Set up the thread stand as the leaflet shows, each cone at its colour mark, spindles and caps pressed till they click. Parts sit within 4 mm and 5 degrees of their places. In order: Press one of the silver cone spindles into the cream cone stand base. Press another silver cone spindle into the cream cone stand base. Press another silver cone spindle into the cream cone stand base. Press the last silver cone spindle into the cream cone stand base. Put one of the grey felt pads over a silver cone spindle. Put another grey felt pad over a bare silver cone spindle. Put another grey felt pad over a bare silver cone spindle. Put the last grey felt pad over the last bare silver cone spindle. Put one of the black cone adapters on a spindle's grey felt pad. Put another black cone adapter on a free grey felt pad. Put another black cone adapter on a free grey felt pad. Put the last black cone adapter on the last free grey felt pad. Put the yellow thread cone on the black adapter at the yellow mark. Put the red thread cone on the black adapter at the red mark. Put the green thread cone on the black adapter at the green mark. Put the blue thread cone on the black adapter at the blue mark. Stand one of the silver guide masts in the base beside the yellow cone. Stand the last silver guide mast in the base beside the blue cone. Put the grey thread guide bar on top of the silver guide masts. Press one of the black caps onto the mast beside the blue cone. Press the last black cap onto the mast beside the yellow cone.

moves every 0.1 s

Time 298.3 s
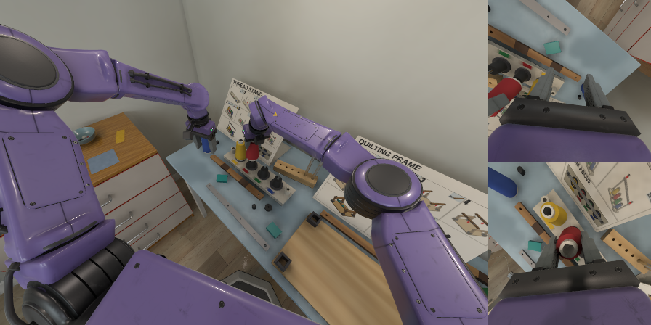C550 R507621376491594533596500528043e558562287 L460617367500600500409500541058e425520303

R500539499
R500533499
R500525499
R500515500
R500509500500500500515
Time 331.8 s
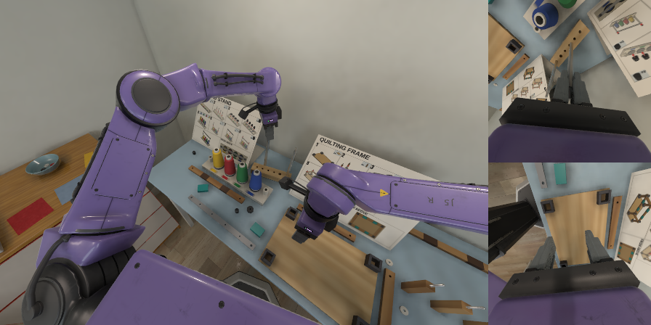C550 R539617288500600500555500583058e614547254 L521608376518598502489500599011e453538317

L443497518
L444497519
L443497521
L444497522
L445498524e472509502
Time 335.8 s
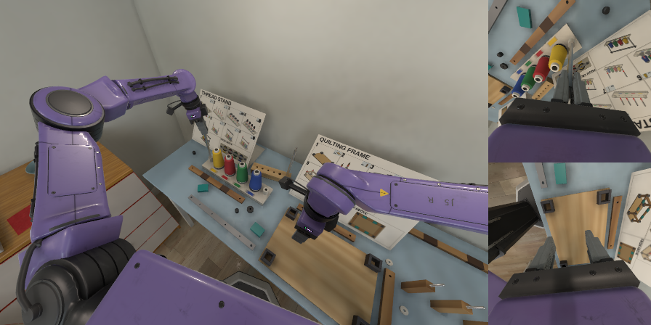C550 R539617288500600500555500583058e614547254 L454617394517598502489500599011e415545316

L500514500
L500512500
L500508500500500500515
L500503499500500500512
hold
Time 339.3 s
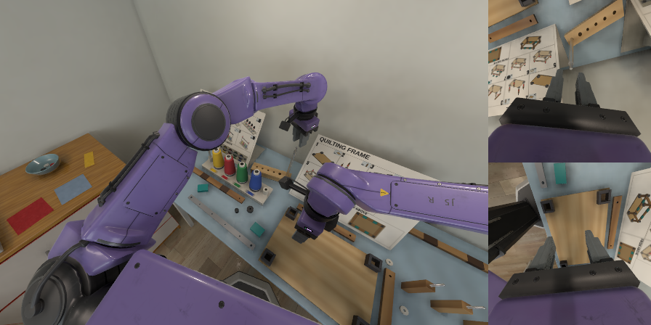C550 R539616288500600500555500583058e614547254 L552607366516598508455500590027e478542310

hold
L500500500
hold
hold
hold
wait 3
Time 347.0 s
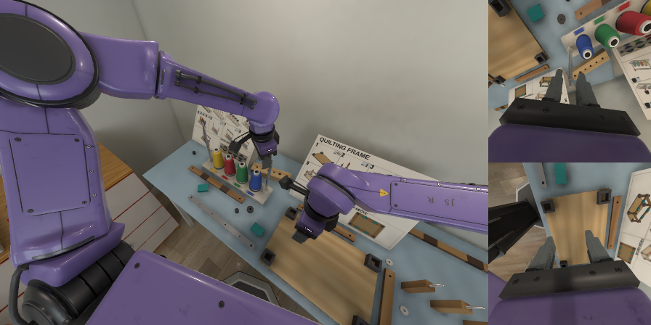C550 R539617288500600500555500583058e614547254 L514609340514599505473498596028e441516301

L465538479500521504500
L465538479500521504503
L464538479500522504500
L464538479500522504500
L464539479500521504500e483512509
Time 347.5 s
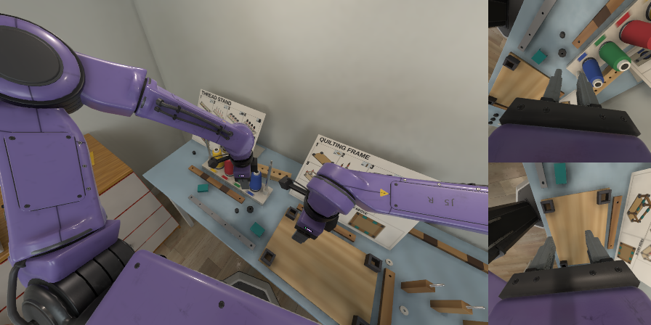C550 R539617288500600500555500583058e614547254 L500625331510599502504497600031e432520304

L465538480500521504504
L465538480500521504500
L465538480500521504500
L465538479500521503500
L465538480501521503503
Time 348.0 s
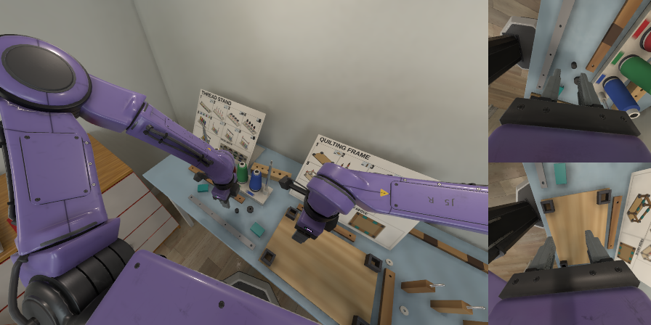C550 R539616288500600500555500583058e614547254 L482644321504600500541499591035e427525308

L468537482501519503500e504511510
L473534485500516503500e508512512
L483527490500510502500e509512511
L491519495500505501500
L497510498
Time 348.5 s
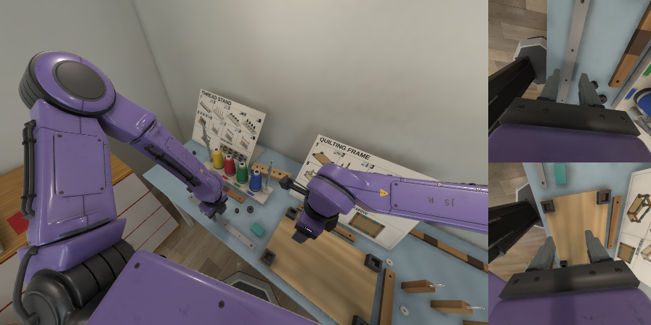C550 R539616288500600500555500583058e614547254 L471659315500600499560500580038e430530313

hold
hold
hold
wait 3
L500504500
L500508500
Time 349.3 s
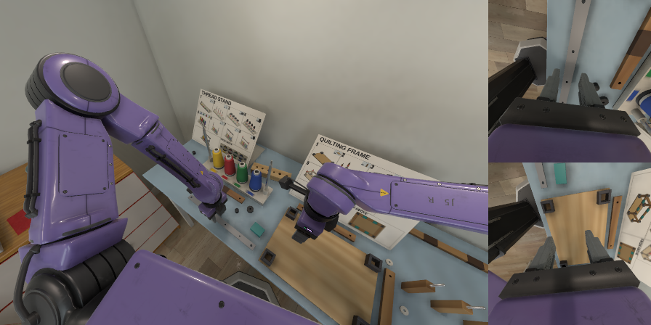C550 R539616288500600500555500583058e614547254 L471660315500600500560500580038e431531313

L500516500
L500521500
L499522499
L499519500
L500514500
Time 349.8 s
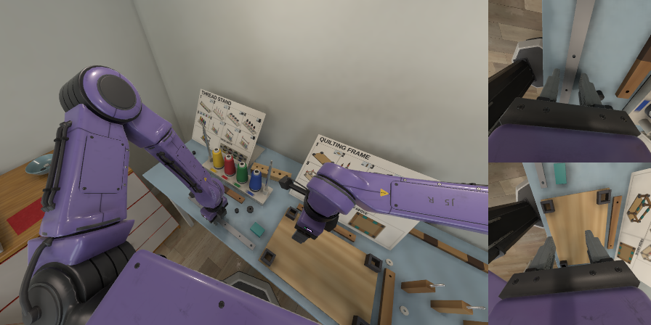C550 R539616288500600500555500583058e614547254 L471667315500600499560500580038e436537318

L500509500
L500504500
hold
hold
L500500500500500500462
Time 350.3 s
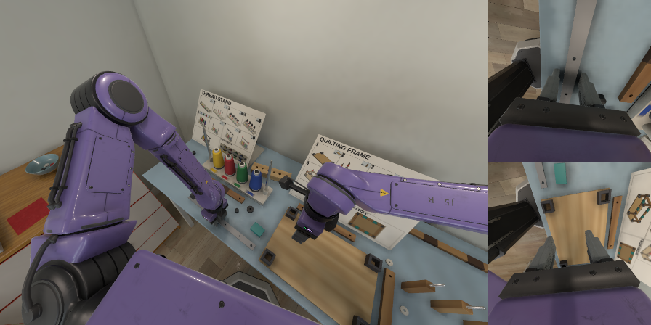C550 R539616288500600500555500583058e614547254 L471671315500600500560500580038e437539319

hold
hold
hold
L500499500
L500493501e496495497
L501485504e493489493
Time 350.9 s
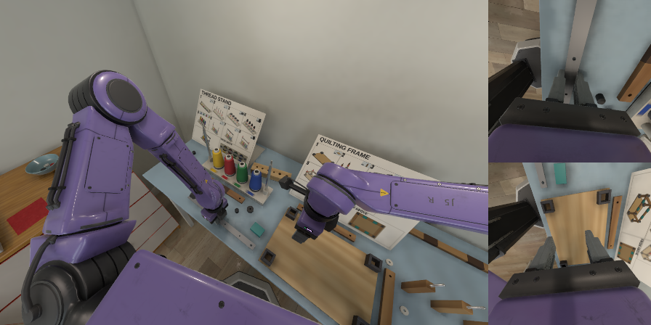C550 R539616288500600500555500583058e614547254 L471669315500600500560500580021e437538318

L504472513e485482488
L508462522e477480485
L511456531e471484484
L512455536e471489486
L512454538e476493488
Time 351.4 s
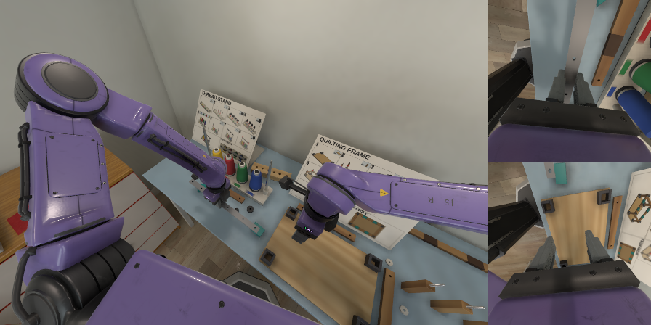C550 R539616288500600500555500583058e614547254 L475652327500600500560500580021e427531312

L513454539500499500500e482494490
L513454539e489496493
L513454539e495496495
L513454539500500501500e500496497
L513454539
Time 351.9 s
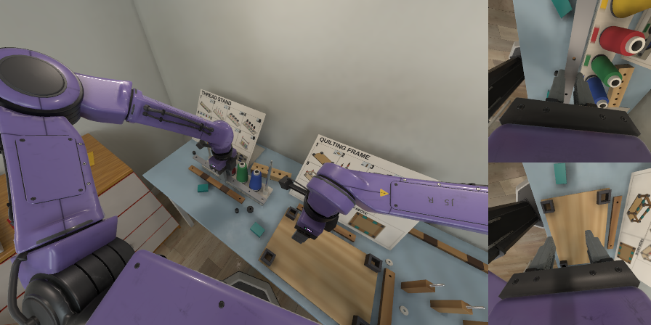C550 R539617288500600500555500583058e614547254 L481630345500600500559500580021e421528309

L512454539499499501500
L512454539
L512455538
L513456537
L511463534
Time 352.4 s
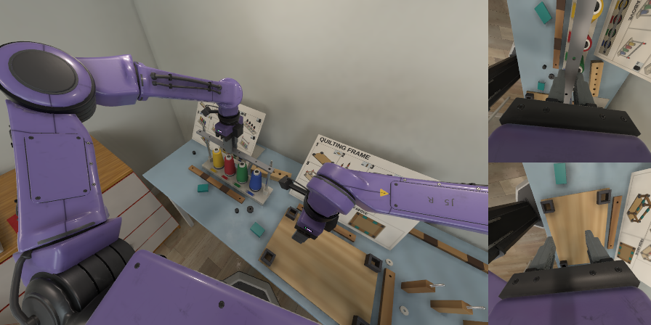C550 R539616288500600500555500583058e614547254 L486609363499600498559502581021e427527309

L509473529
L506487519
L503498510501499500500
L501503503
hold
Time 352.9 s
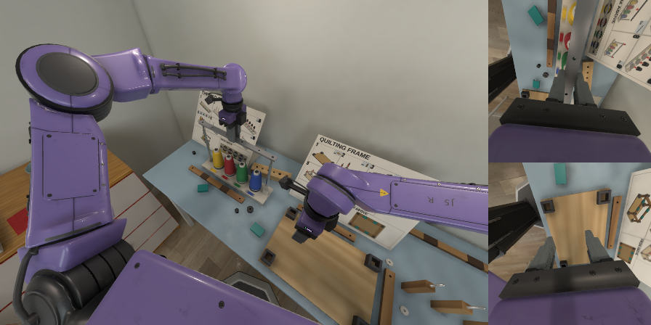C550 R539616288500600500555500583058e614547254 L489605369499600499558501581021e433528311

hold
hold
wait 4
L500501499
L499503499
L499506498
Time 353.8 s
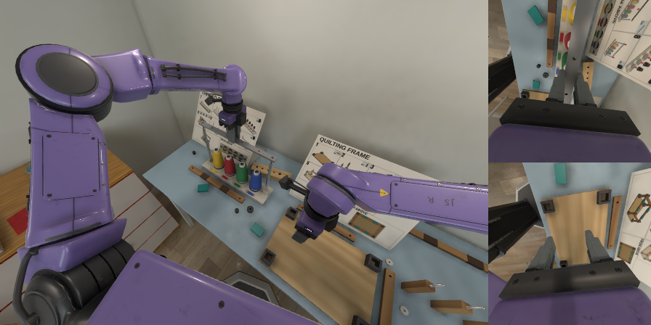C550 R539616288500600500555500583058e614547254 L488606369499600499558501581021e432528311

L499506499
L500507499
L500506500
L500507500
hold
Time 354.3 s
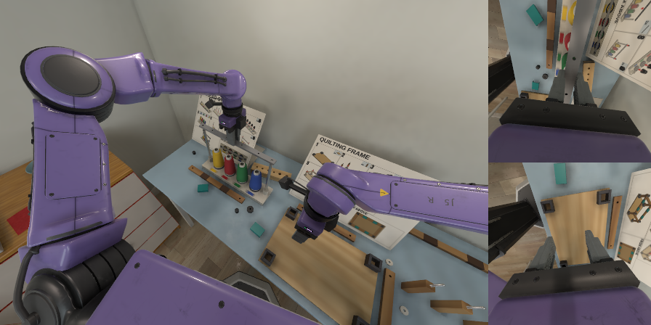C550 R539616288500600500555500583058e614547254 L488609369499600499558501581021e432529312

hold
hold
L500502499
L500504499
L500507500
L500507500
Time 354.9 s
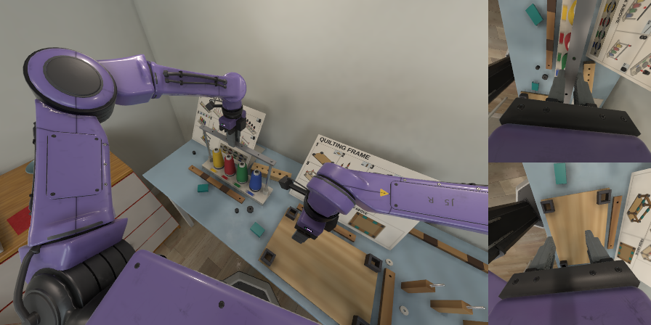C550 R539616288500600500555500583058e614547254 L488611369499600499558501581021e433530313

L500506500
L500504500500500500515e497504502
L500502500500500500512
L500500500
L500493499
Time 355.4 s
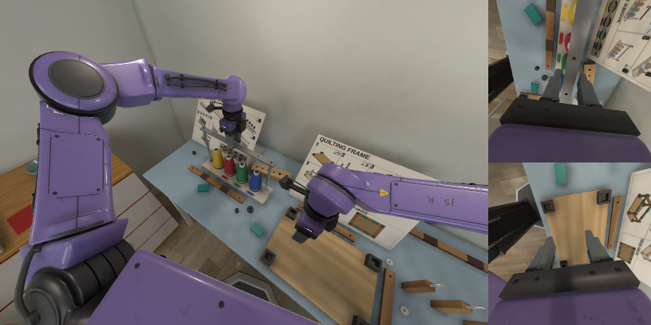C550 R539616288500600500555500583058e614547254 L488613369499600499558501581033e432531313

L500485497500499500500
L499480491501494500500
L498480484501489500500
L497486476500484500500
L498494470500481500500
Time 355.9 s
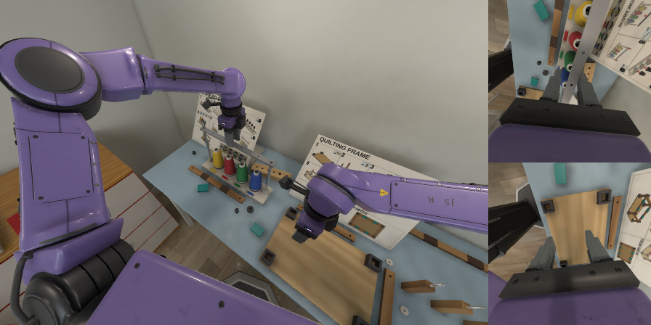C550 R539616288500600500555500583058e614547254 L488605364500600500548500588033e430525309

L500507463500480500500
L503517456500480500500
L505527452499480500500
L505533452499481500500
L504541458499484500500e511495497
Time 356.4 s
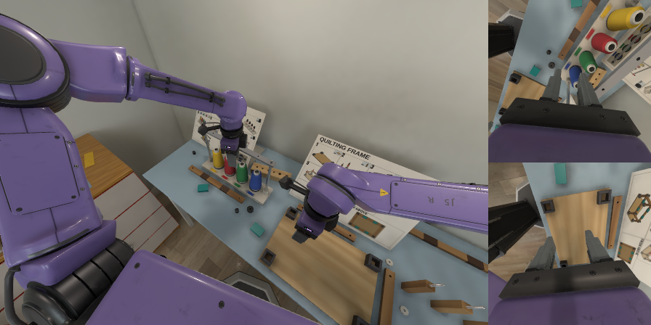C550 R539616288500600500555500583058e614547254 L489612347500600500521500598033e431517301

L503548465500487500500
L502553471500489500500
L502555474500490500500
L502556476500490499500
L501557478500491499504
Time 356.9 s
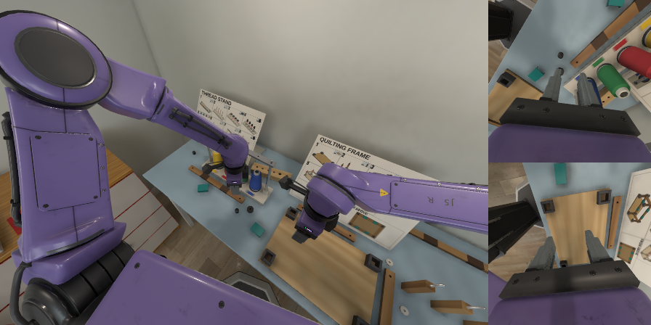C550 R539616288500600500555500583058e614547254 L490638330499600500499500600033e443519304

L501554481500492499500
L500549484500493500497
L500537490500495500500
L500524495
L500511498
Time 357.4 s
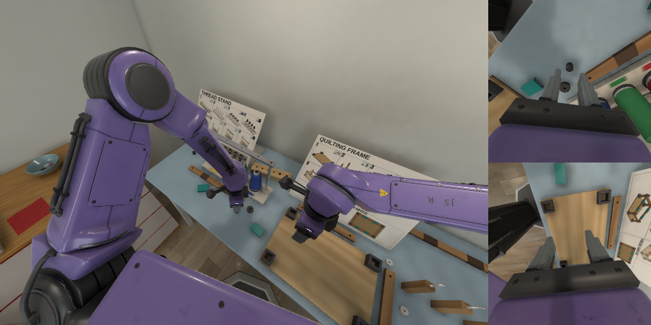C550 R539617288500600500555500583058e614547254 L490658324499600499489500599034e458527309

hold
hold
L500500500
hold
hold
hold
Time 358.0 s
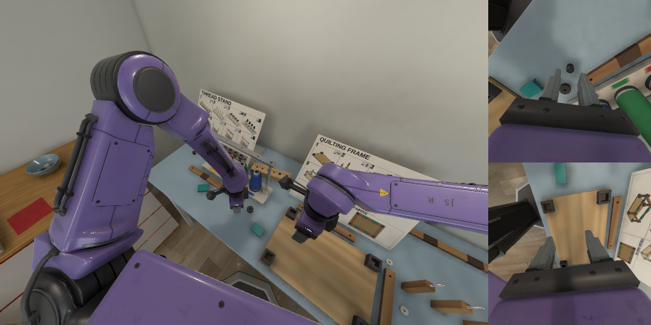C550 R539617288500600500555500583058e614547254 L490659324500600500489500599034e459528309

L500503500
L500508500
L500516501
L500521501
L500522500
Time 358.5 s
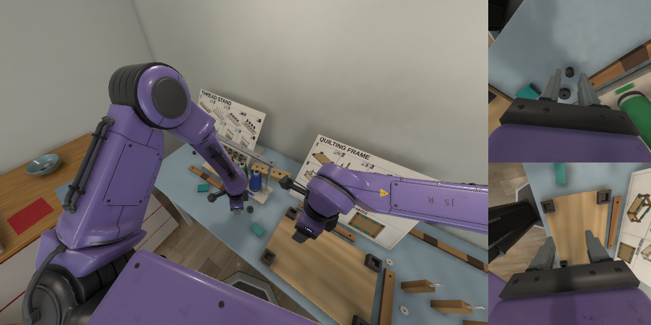C550 R539616288500600500555500583058e614547254 L490664324500600500489500599034e462531311

L500519500
L500514500
L500509500
L500504500
hold
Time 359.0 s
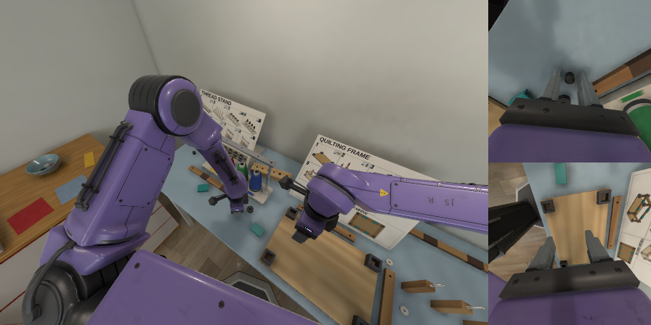C550 R539616288500600500555500583058e614547254 L490670324500600500489500599034e466536312

hold
L500500500500500500466
hold
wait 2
L500499500
L501492500
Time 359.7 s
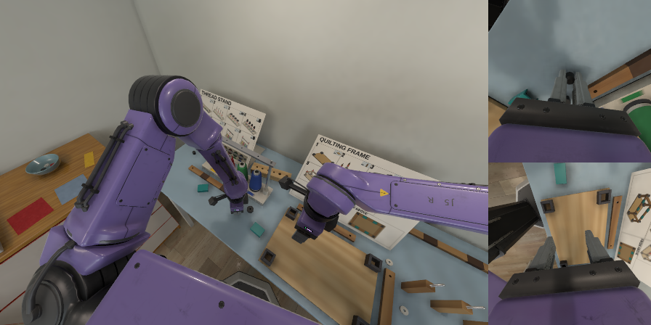C550 R539617288500600500555500583058e614547254 L490670324500600500489500599016e466536312

L503482501
L507467504e477480494
L511454507e469475492
L515445510
L518441512
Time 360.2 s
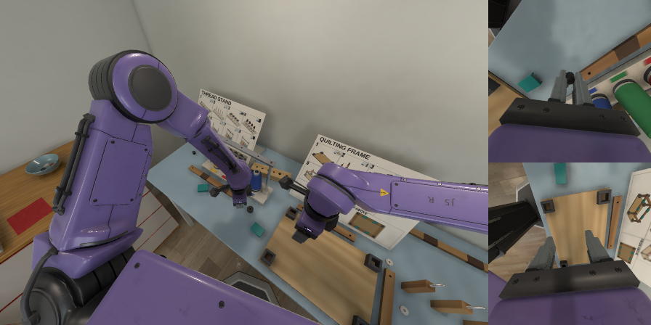C550 R539616288500600500555500583058e614547254 L494654326500600500489500599016e457526309

L520441513
L522441514
L522442514
L523442515
L525443516
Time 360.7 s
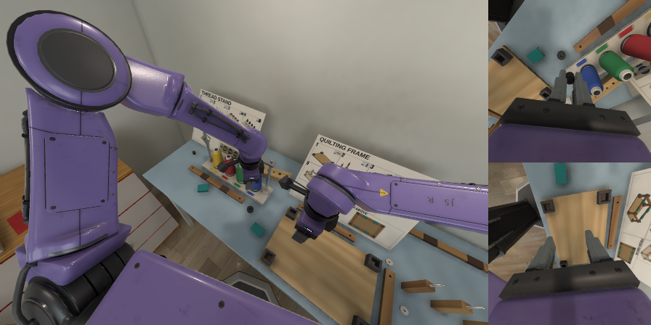C550 R539617288500600500555500583058e614547254 L504628333500600500489500599016e448518302

L528444517
L533448518
L536453519
L536464520
L532476519e521511508
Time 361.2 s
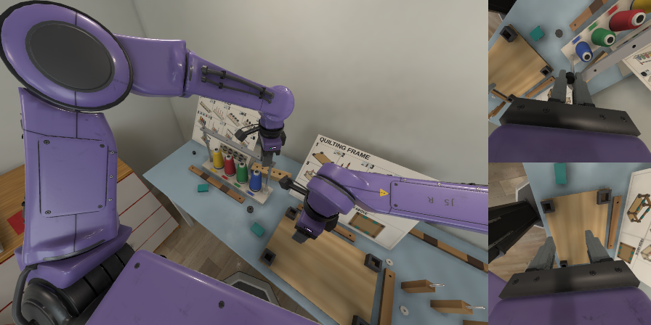C550 R539616288500600500555500583058e614547254 L518605341500600500489500599016e453517300

L522491514
L512501507
L504505503
hold
hold
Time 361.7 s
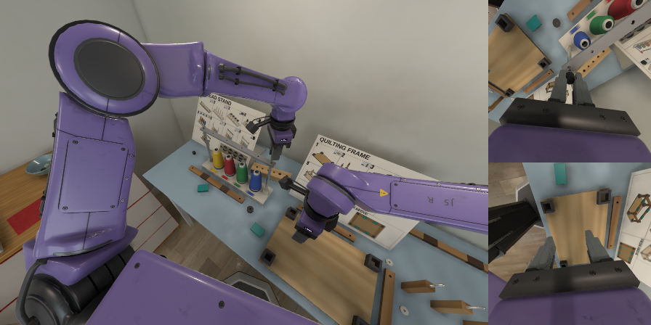C550 R539617288500600500555500583058e614547254 L524603345500600500489500599016e457520302

hold
hold
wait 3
L499501499
L498503499
L497504499
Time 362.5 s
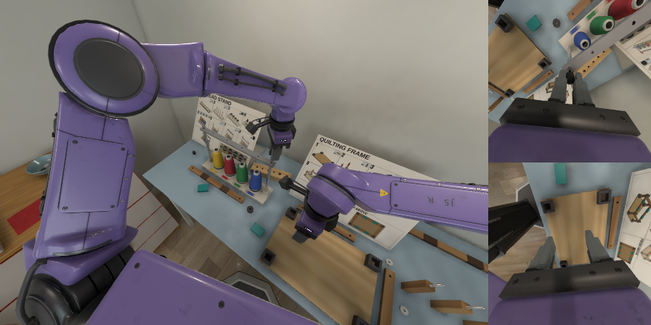C550 R539617288500600500555500583058e614547254 L524604345500600500489500599016e457520302

L497505500
L498506500
L499507499
L500507499
L500507500
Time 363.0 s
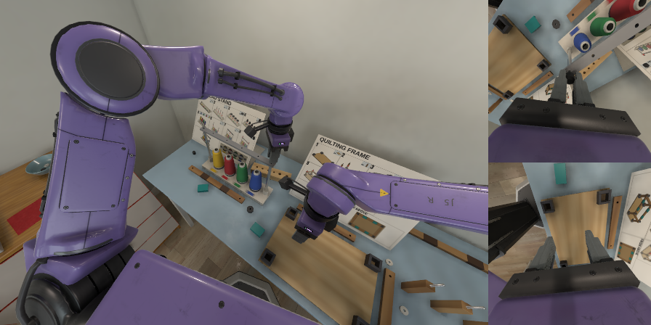C550 R539617288500600500555500583058e614547254 L523607344500600500489500599016e457521303

L500506500
L500506500
L500506500
L500507500
L500507500
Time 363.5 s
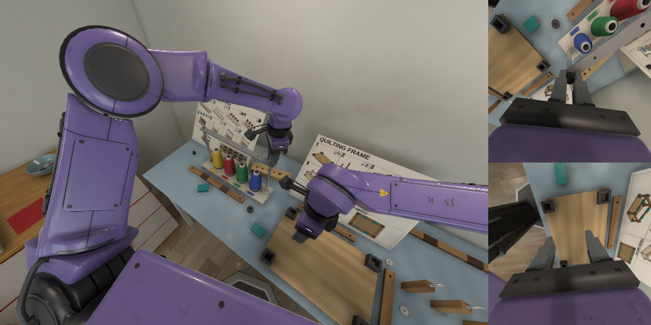C550 R539617288500600500555500583058e614547254 L523610344500600500489500599016e458521304

L500507500
hold
hold
hold
L500501501
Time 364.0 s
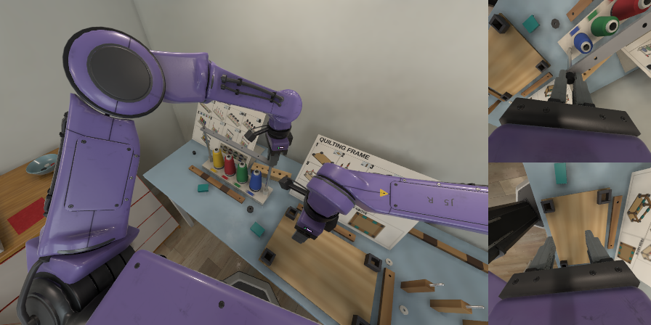C550 R539617288500600500555500583058e614547255 L523610345500600500489500599016e458522304

hold
hold
hold
hold
hold
L500501500500500500515
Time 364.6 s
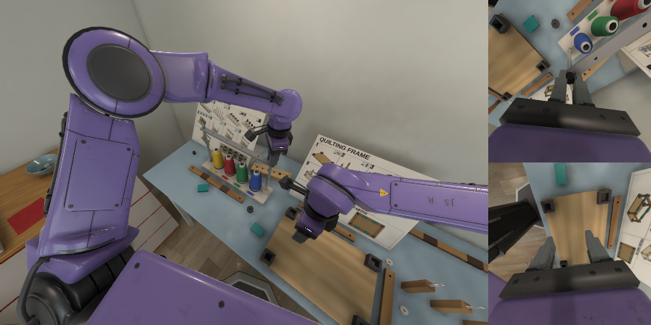C550 R539617288500600500555500583058e614547254 L523610345500600500489500599016e458522304

L500501500500500500512
L500500500
L500492499
L499484499
L494474502501498499500
